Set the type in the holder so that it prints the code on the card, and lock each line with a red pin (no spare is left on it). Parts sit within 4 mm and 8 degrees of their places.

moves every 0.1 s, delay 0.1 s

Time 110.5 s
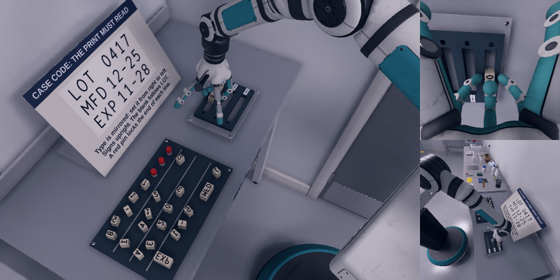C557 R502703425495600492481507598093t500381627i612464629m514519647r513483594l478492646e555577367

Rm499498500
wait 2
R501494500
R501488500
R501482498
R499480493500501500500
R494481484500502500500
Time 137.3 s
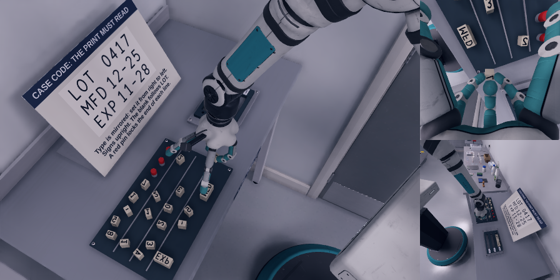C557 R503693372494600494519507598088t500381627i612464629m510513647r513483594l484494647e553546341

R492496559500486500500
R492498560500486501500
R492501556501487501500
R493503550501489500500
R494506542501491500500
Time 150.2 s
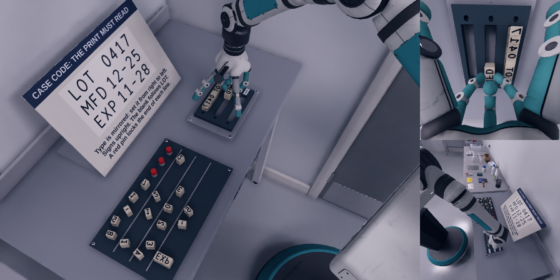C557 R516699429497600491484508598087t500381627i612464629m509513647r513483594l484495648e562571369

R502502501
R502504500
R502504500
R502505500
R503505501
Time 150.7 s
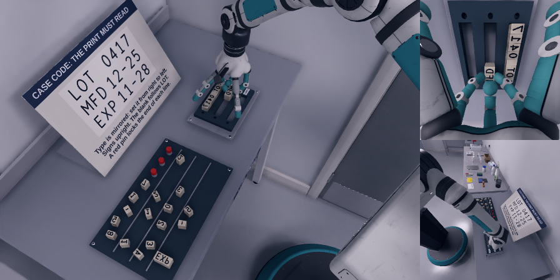C557 R516701429497600492485508599087t500381627i612464629m510511647r513483594l485493648e562573370

R503504501
hold
hold
hold
Rm505507500l493498500
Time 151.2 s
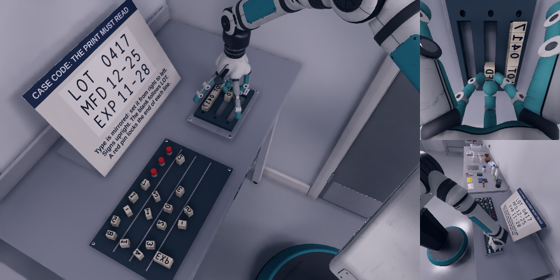C557 R517703430496600492485508599087t500381627i612464629m509512647r513483594l484494648e562573370

Rl492497500
Rm505507500l492497500
Rm504505500l495498500
Rm501501500l500501500
Rm499500501l502501500
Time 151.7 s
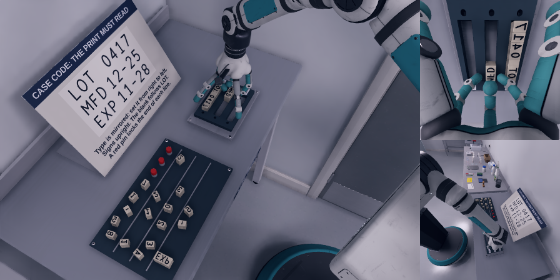C557 R517702430497600492485508599093t500381627i612464629m514518646r513483594l477492648e562573370

Rm498499502
Rm497498502l502501500
Rm497497501
Rm499499499
R501499499m501501498l500500499
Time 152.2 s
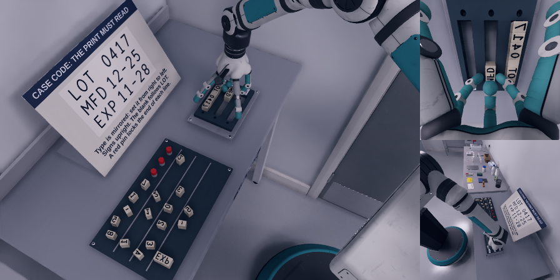C557 R517703430497600492485508599090t500381627i612464629m511516648r513483594l479493648e562573370

hold
hold
hold
R501494500
R501489499
R500483497
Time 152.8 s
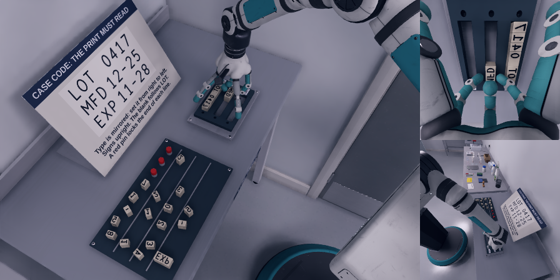C557 R517700430497600492485508599092t500381627i612464629m513518646r513483594l479493647e562572370

R498481493
R492482484500498500500
R486487472500496500500
R477491458500494500500
R472494448500493500500
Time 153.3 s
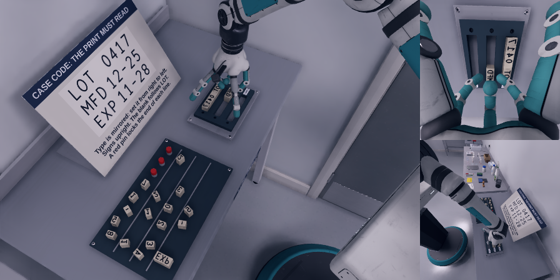C557 R512693421497600492481507598092t500381627i612464629m513518646r513483594l479493647e559563363

R468496441500492500500
R467498439499492500500
R467500439499492500500
R467500439500491501500
R466499439500491501500
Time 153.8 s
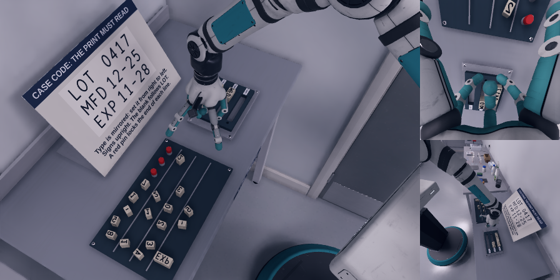C557 R492693386498600492465507593092t500381627i612464629m513518646r513483594l479493647e548556347

R466498439499491500500
R467499439499492500500
R468499439500492501500
R468499438500491501500
R468498438499491501500
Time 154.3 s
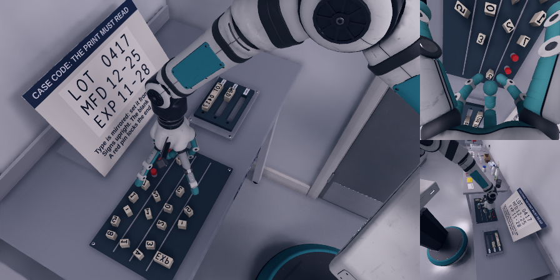C557 R475692356500600492452507587092t500381627i612464629m513518646r513483594l479493647e538556330

R468499439499492500500
R468499441499492501500
R470500445500492501500
R473501452500493501500
R478505460499494500500
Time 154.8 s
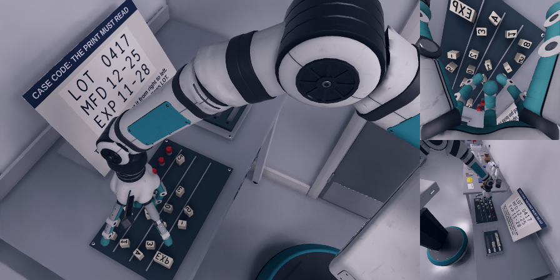C557 R456693323501600492438507578092t500381627i612464629m513518646r513483594l479493647e530562314

R483508468499495500500
R488509476500497501500
R493508484500498501500
R497505491
R500504497
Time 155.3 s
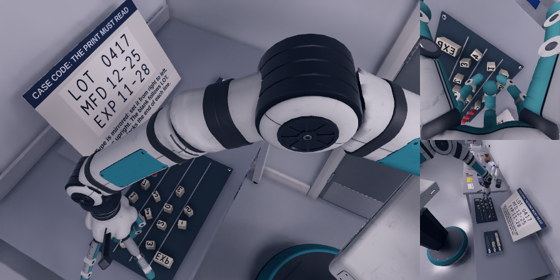C557 R449697311501600492434507575092t500381627i612464629m513518646r513483594l479493647e526568308

R501502499
hold
hold
hold
R502504500
R502509501
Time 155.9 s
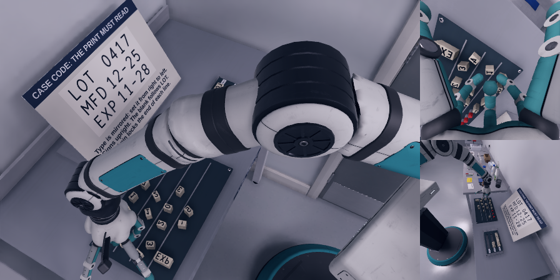C557 R449699311501600492434507575092t500381627i612464629m513518646r513483594l479493647e526569308

R502511501
R502510500
R502507499
R501504499
hold
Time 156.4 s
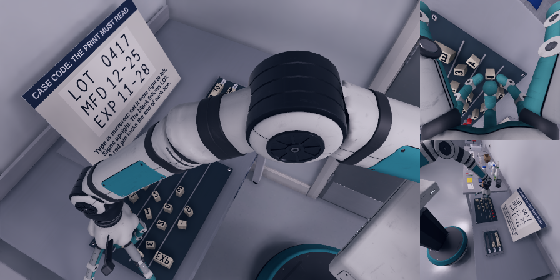C557 R449704311501600492434507575092t500381627i612464629m513518646r513483594l479493647e524573308

R502500500
hold
hold
Rm497495500l505502500
hold
Rl505502500
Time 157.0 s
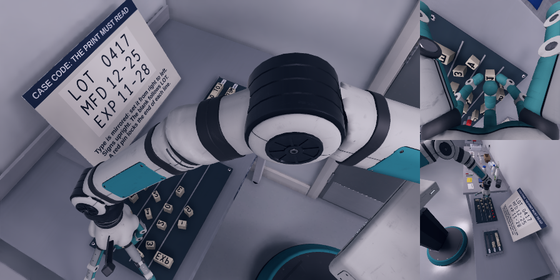C557 R449705311501600492434507575090t500381627i612464629m511515647r513483594l482494647e524573308

hold
Rm498498500l503502499
Rm497497500l504502499
Rm496496499l505503498
Rm495496498l506504497
Rm495496497l506504496
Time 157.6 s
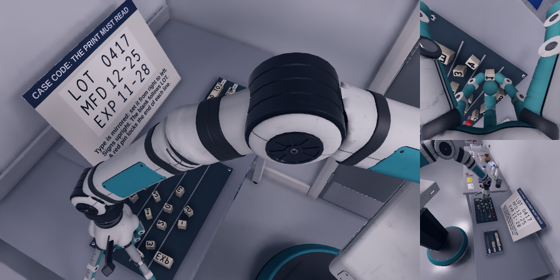C557 R449704311501600492434507575088t500381627i612464629m510513648r513483594l484495647e524573308

Rm495496495l507504495
hold
hold
R501493500
R502486501
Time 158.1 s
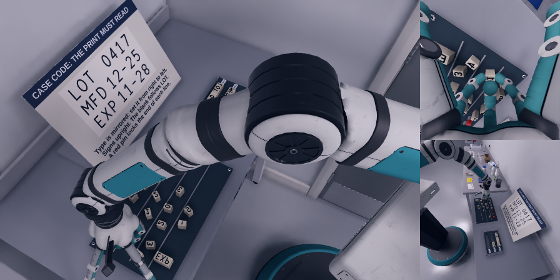C557 R449704311501600492434507575089t500381627i612464629m510514646r513483594l485495646e524572308

R503479503
R504476506500501500500
R509478515500502500500
R515483526500504500500
R523489539500506500500
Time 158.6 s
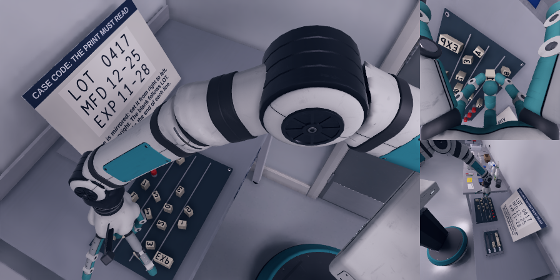C557 R453694317501600492436507577089t500381627i612464629m510514646r513483594l485495646e529563312

R529493548500507500500
R532496554500508500500
R533498556500509500500
R533499556500509500500
R534500557500509500500
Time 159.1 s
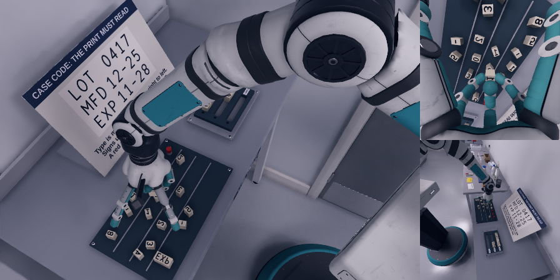C557 R471692348499600491450507586089t500381627i612464629m510514646r513483594l485495646e537556326

R534499557501508500500
R534499557501508499500
R533498557500509499500
R534499557500509500500
R534499557501509500500
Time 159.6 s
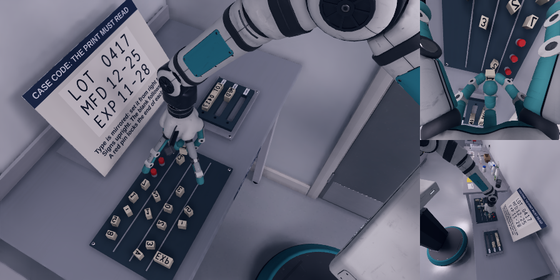C557 R489692379497600491464507593089t500381627i612464629m510514646r513483594l485495646e546555342

R534498558501509500500
R533498557501508500500
R533500555500508500500
R530501551500508499500
R527503546501507499500
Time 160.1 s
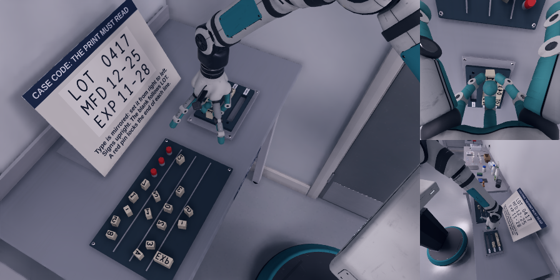C557 R504692406496600491478508597089t500381627i612464629m510514646r513483594l485495646e556559357

R522506538501506500500
R518509530501505500500
R512510521501503500500
R508509514500502500500
R505506507
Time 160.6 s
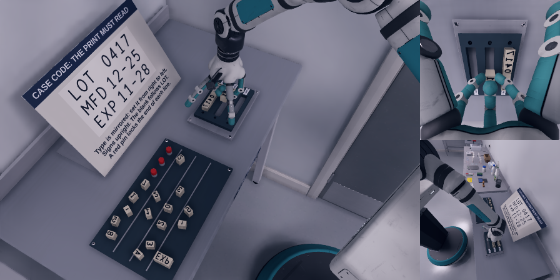C557 R512698422496600492486508599089t500381627i612464629m510514646r513483594l485495646e560566365

R503504503501501500500
hold
R501501499
hold
hold
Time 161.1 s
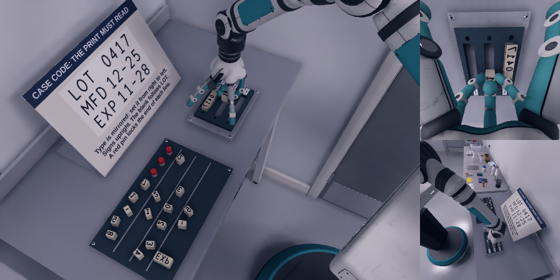C557 R512699422496600493486507599089t500381627i612464629m510514646r513483594l485495646e560567366

hold
R502501500500498500500
R503503501500497500500
R503504501
R502504501
R501504501
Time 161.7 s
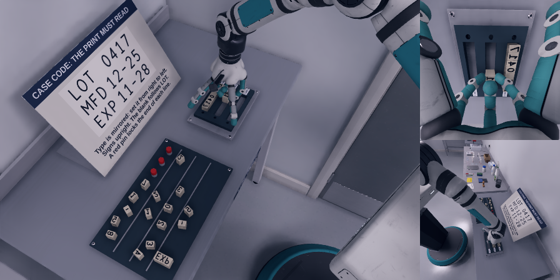C557 R513701422496600492484507598089t500381627i612464629m510514646r513483594l485495646e559569366

R501504500
R502504500
R502504500
R502502500
hold
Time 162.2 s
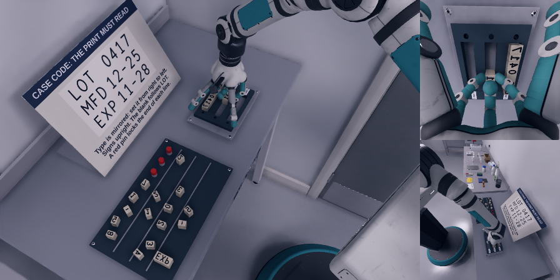C557 R513703423496600492484507598089t500381627i612464629m511514646r513483594l485494646e559571367

hold
hold
Rm503504500l493498500
Rm505507500l492497500
Rm505507499l492497499
Rm504506500l494498500
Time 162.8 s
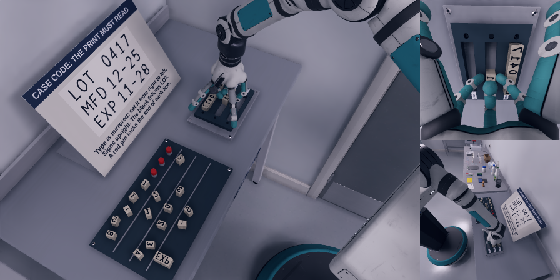C557 R514703423496600492484507598092t500381627i612464629m514518645r513483594l478492645e559570367

Rm503505502l499500501
Rm502503504l501501501
Rm498498502l503501500
Rm497496501l502501500
Rm497496501
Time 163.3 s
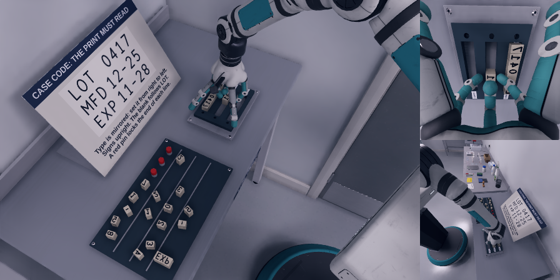C557 R513703423496600493484507598090t500381627i612464629m512516646r513483594l479493646e559570367

hold
Rm501500500
Rm502503499
Rm505506499
Rm502503499
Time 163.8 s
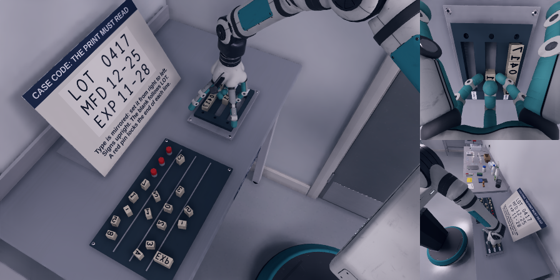C557 R513703423496600492484507598091t500381627i612464629m513517646r513483594l479493646e559570367

hold
R501496500m501502501
R501491500m501502502
R500486499500498500500m500501502
R500481497500497500500m499500501
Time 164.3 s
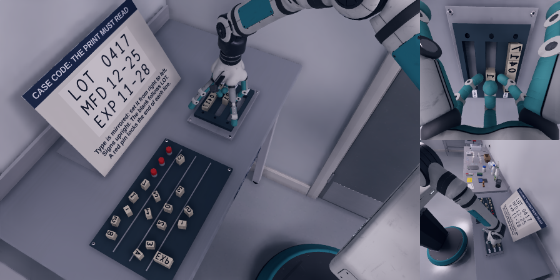C557 R513699423497600493482507598093t500381627i612464629m514519647r513483594l479493646e560568366

R498480491500492500500m499499500
R494483481499484500500
R489488470499474500500
R486492460500464500500
R483496452500457500500
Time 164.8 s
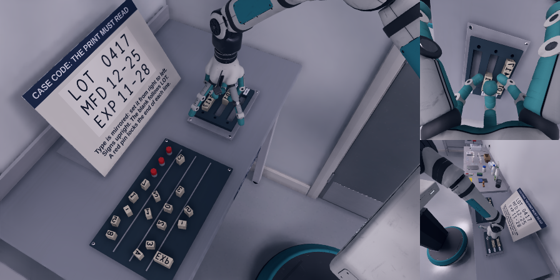C557 R508693408500600492440507580092t500381627i612464629m513518647r513483594l479493646e557560359

R481498449500454500500
R480499449500453500500
R481499448499452500500
R481499449499452500500
R481499450499453500500
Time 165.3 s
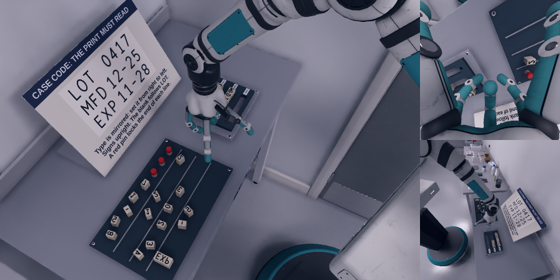C557 R498693383506600494401507513092t500381627i612464629m513518647r513483594l479493646e548554345

R480499450500453500500
R480499449500453500500
R480499449499452500500
R480499450499452500500
R480499451500453501500
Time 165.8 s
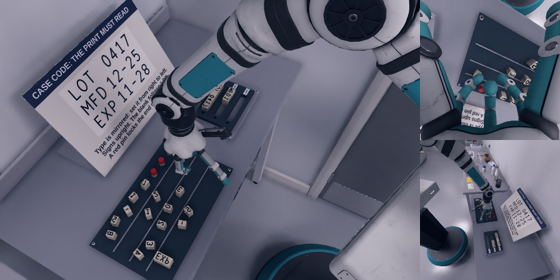C557 R486693356509600501428508431092t500381627i612464629m513518647r513483594l479493646e541552329

R480499451500454501500
R480499453499456500500
R482500457499459500500
R485503463500465500500
R488507469500472500500
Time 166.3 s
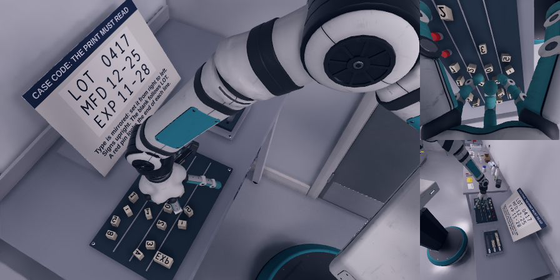C557 R475693333506600507498507400092t500381627i612464629m513518647r513483594l479493646e536552315

R491509477499479501500
R494509484499485501500
R497507491500491500500
R499505495500495500500
R501503498
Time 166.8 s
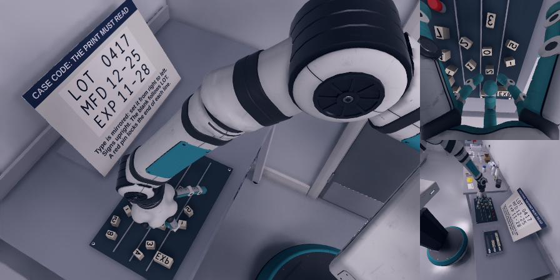C557 R471698325504600508524507403092t500381627i612464629m513518647r513483594l479493646e533556311

hold
R501499500
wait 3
R501503500
R501508500
R501511500
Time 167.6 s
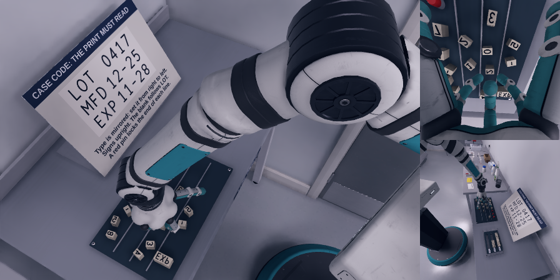C557 R471700324504600508524507403092t500381627i612464629m513518647r513483594l479493646e532558311

R501510500
R502507500
R502504500
hold
R501500500
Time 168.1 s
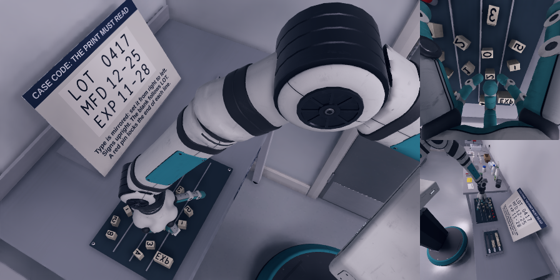C557 R471704324504600508524507403092t500381627i612464629m513518647r513483594l479493646e530560311

hold
hold
Rm496495500l506502501
hold
Rl505502500
hold
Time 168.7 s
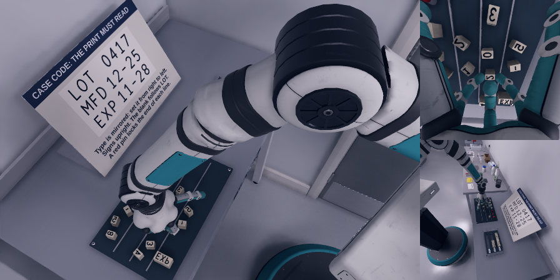C557 R471704324504600508524507403089t500381627i612464629m511515648r513483594l483494647e530560311

Rm498497499l502501499
Rm497496497l503502498
Rm496495496l504503497
Rm496495496l505503497
Rm495495496l506504497
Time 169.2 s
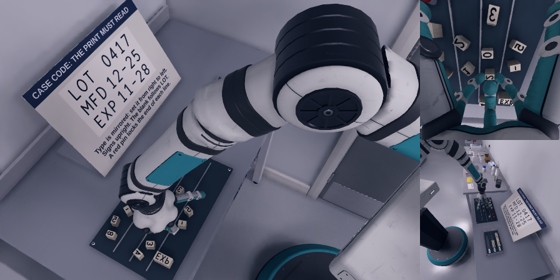C557 R471704324504600508524507403088t500381627i612464629m510513646r513483594l484494647e530560311

hold
hold
R501493500
R501486500
R502480502500502500500
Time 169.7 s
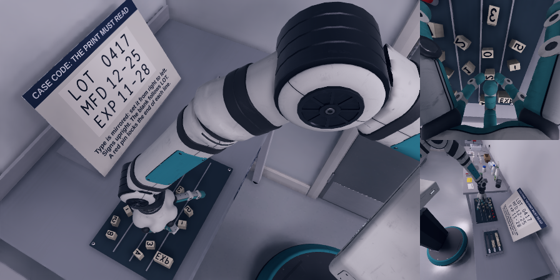C557 R471702325504600508524507403088t500381627i612464629m510512646r513483594l484494647e531559311

R504477505500505500500
R507479513500512500500
R511484522500521500500
R516490533500532500500
R520493541500540500500
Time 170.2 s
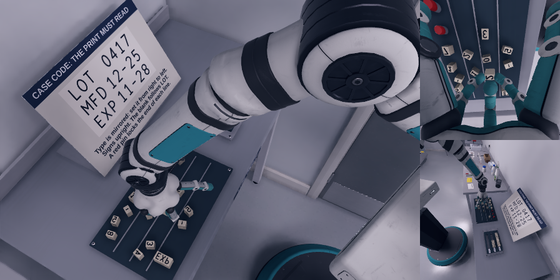C557 R475693334506600507492507401088t500381627i612464629m510512646r513483594l484494647e536552316

R522496545500545500500
R523498547500548500500
R523499548500548500500
R522499549501548500500
R521499549501548500500
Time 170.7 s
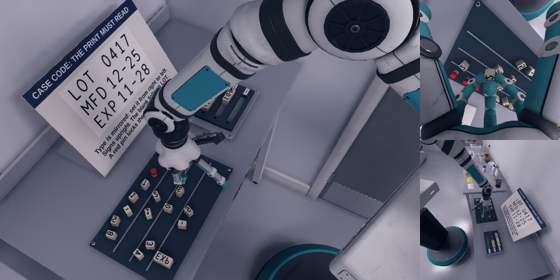C557 R488692362508600499414507450088t500381627i612464629m510512646r513483594l484494647e542552331

R522499548500548500500
R522500548500548500500
R522500549500548499500
R521500549500548500500
R521499549501548500500
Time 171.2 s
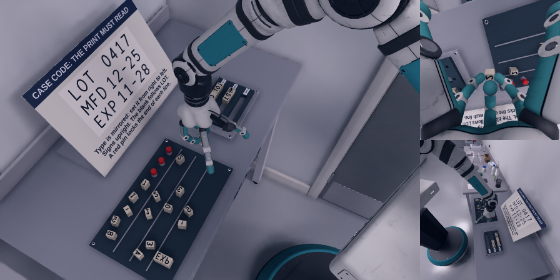C557 R498693385505600493404507528088t500381627i612464629m510512646r513483594l484494647e549555347

R521499548501548500500
R520498547501546500500
R518500544500543500500
R516503539500539500500
R514507533501532500500
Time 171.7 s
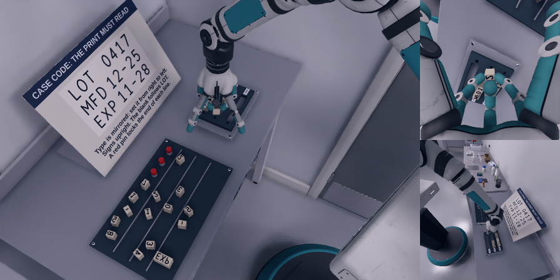C557 R508694411498600491462508592088t500381627i612464629m510512646r513483594l484494647e557560359

R512510526501526500500
R509510519501519500500
R506509513501512501500
R503507507500506501500
R502505502500503500500
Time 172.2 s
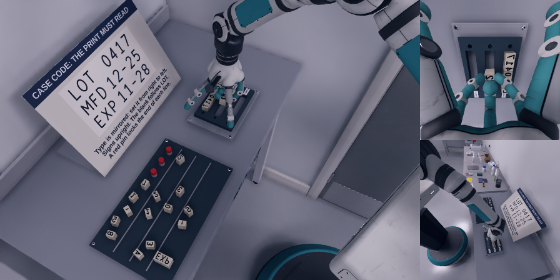C557 R511699419496600492487507599088t500381627i612464629m510512646r513483594l484494647e559566364

R501502500
hold
hold
R502500502499502499500
R503502503498503498500
R503503503499502498500
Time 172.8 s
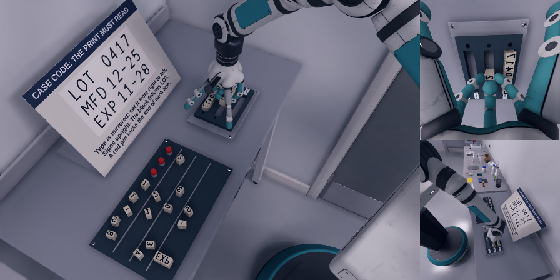C557 R511700420497600492490508599088t500381627i612464629m510512646r513483594l484494647e558568365

R502504501499501499500
R501504500
R502505500
R502504500
R502503500
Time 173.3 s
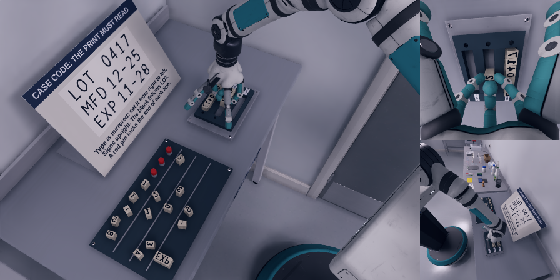C557 R512702420498600490492510599088t500381627i612464629m510512646r513483594l484494647e558571366

R502502500
hold
hold
Rm505506500l495498500
Rm505507500l492497500
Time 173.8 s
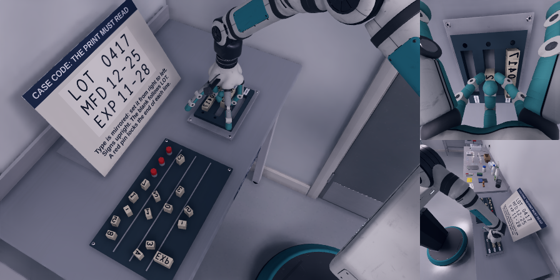C557 R512703420498600490492509599088t500381627i612464629m511512646r513483594l484494647e558571366

Rm505507500
Rm505508499l495499500
Rm506509501l501500500
Rm506509503l503501500
Rm504506504
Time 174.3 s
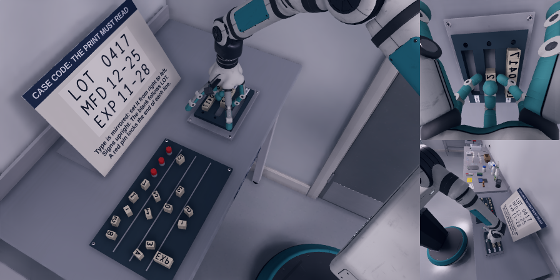C557 R512703420498600490492509599092t500381627i612464629m514518643r513483594l478492647e558571366

Rm501501503
Rm498496502
Rm496493500
Rm497493500
Rm500496501
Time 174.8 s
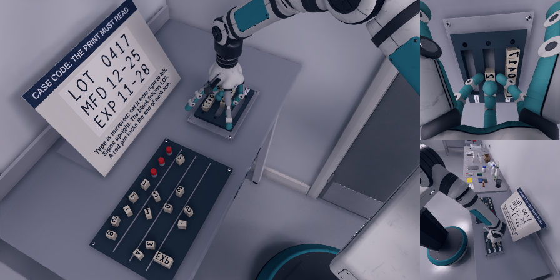C557 R512703420498600490492509599089t500381627i612464629m512513645r513483594l480493647e558571366

Rm502502502
Rm505508502
Rm503507501
Rm503508500
Rm504509500
